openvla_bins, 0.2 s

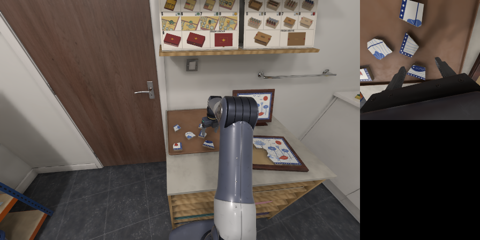R 191 79 853, 1 78 63, 95 -21 25, 79. Base. Camera 1492, 0 -77 -63

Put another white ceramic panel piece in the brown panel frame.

114 127 131 128 106 110 183 128 128 128
